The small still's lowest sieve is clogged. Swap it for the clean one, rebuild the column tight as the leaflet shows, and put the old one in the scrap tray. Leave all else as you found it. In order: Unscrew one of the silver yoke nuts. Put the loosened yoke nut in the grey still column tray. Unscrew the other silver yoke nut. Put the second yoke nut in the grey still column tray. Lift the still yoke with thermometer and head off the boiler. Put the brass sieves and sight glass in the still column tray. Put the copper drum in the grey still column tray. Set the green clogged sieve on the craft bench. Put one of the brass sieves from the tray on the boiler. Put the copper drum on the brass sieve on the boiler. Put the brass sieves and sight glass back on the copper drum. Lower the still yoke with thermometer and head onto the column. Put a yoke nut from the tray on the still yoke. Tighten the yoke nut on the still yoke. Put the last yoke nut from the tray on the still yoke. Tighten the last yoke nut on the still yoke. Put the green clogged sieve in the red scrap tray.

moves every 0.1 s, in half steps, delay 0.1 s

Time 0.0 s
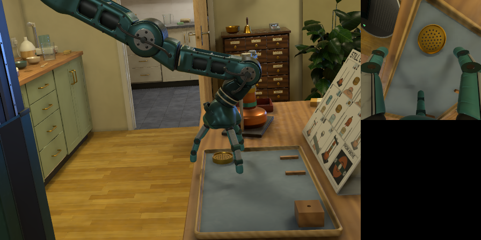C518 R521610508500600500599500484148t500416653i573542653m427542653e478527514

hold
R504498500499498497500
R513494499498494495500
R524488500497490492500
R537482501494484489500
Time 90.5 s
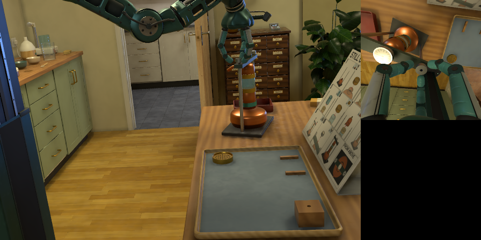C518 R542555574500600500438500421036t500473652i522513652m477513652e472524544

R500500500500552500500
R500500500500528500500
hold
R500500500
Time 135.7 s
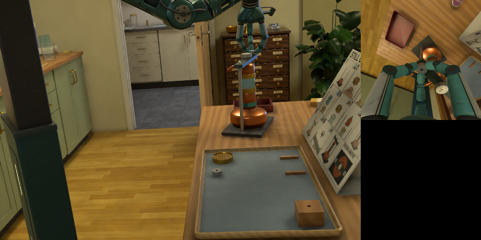C518 R558555612500600500506500400020t500483652i518510652m485509652e499514575

R501500503500426500500t500511495i485491492m516490491
R501500503500432500500m516490491
R501500503500446500500m516490491
R501500503500462500500
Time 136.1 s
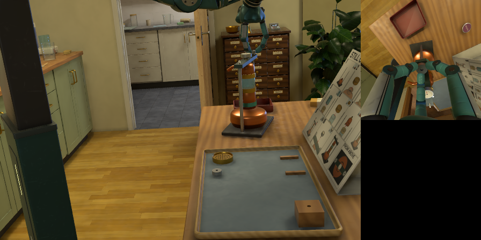C518 R558555612500600500553500415020t500484651i518510652m485509652e505501577

hold
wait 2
Rt500509496i487493494m513491493
Rt500504498i494497497m506496497
Rt500499500i501500500m499500500
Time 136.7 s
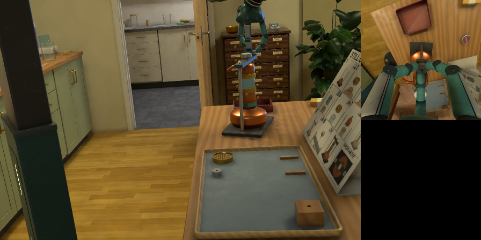C518 R558555612500600501563501422021t500483652i518510652m484509652e506497577

Rt500499500
Rt500498500i501501500m499501500
Rt500498500i502501500m499501500
Rt500495500i504502500m497502499
Rt500494500i504502500m496502499
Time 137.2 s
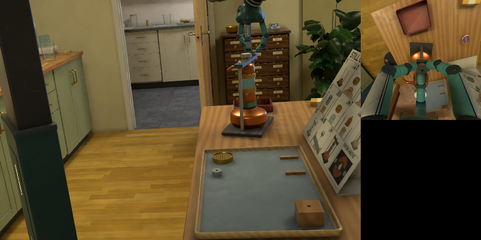C518 R558555613500600500563500422026t500481652i520511652m481511653e506497578

Ri502501500m496503499
R498500499m498501500
Rt500498501
R500500500500516500500m500500501
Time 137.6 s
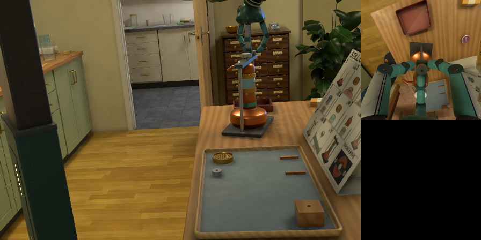C518 R558555613500600500562500422035t500475652i523513652m478513652e506497578

R500500500500540500500
R501502498500570500500
R501500498500594500500
R500500500500606500500
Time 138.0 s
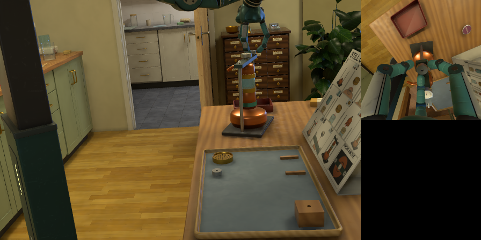C518 R558555612500600500522500402036t500474653i523513652m477513653e501512575

R499500502500610500500
R499500502500610500500
R500500504500610500500
R500500504500594500500
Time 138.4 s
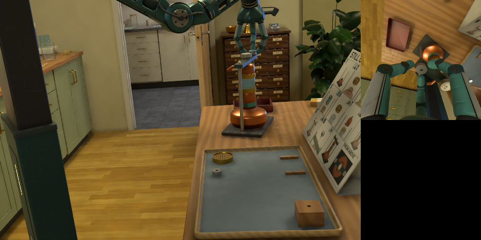C518 R558555612500600500454500411036t500474653i523513652m477513653e492523576

R499500502501570498500
R500500500501540498500
hold
hold
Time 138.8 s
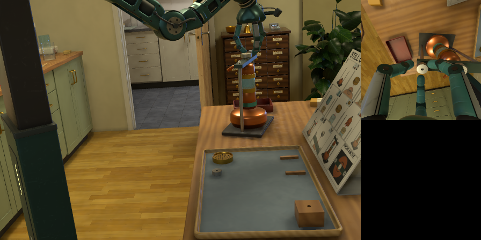C518 R558555613501600501421501439036t500474653i523513652m477513653e489526578

Rt500502500m502499500
Rt500506500i497498501m505497500
hold
Rt500506500i496498500m505497500
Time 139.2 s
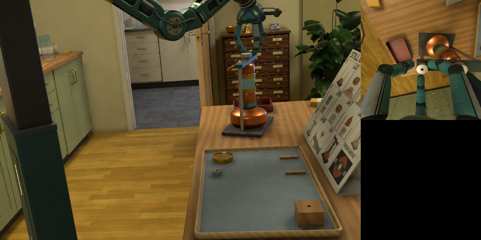C518 R558555613501600501421501438030t500477653i522512653m480512653e489526578

Rt500505500i495497500m505497500
Rt500505500i499499500m505497500
Rt500506500m505497500
Rt500504498i493496497m506497497
